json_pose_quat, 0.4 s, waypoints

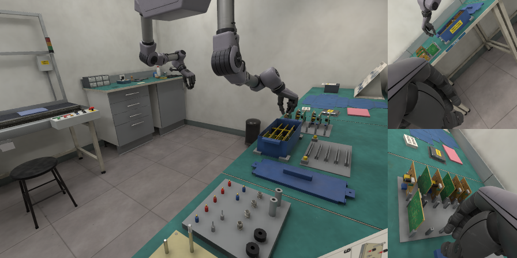R 370 -379 120, 6 -3 -100, 80 -60 7, 13, tips 15 33 124, 22 61 125, 5 61 125, -11 40 66, -27 38 59. L 408 324 196, 5 -9 -99, 10 99 -9, 8, tips 15 -35 124, 21 -58 125, 5 -58 125, -11 -40 66, -27 -38 59. Base. Camera -670 -659 427, 69 62 -36, 65 -76 -6
{"right": {"position": [0.370, -0.379, 0.120], "rotation": [0.028, 0.895, 0.445, 0.018], "gripper": 0.013, "thumb": [0.015, 0.033, 0.124], "index": [0.022, 0.061, 0.125], "middle": [0.005, 0.061, 0.125], "ring": [-0.011, 0.040, 0.066], "little": [-0.027, 0.038, 0.059]}, "left": {"position": [0.408, 0.324, 0.196], "rotation": [0.026, 0.050, 0.997, -0.046], "gripper": 0.008, "thumb": [0.015, -0.035, 0.124], "index": [0.021, -0.058, 0.125], "middle": [0.005, -0.058, 0.125], "ring": [-0.011, -0.040, 0.066], "little": [-0.027, -0.038, 0.059]}, "base": [0.000, 0.000, 0.000]}

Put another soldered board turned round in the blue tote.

{"right": {"position": [0.420, -0.366, 0.120], "rotation": [0.025, 0.975, 0.219, 0.008], "middle": [0.005, 0.060, 0.125]}, "left": {"thumb": [0.015, -0.036, 0.124], "index": [0.021, -0.059, 0.125], "little": [-0.028, -0.038, 0.059]}}
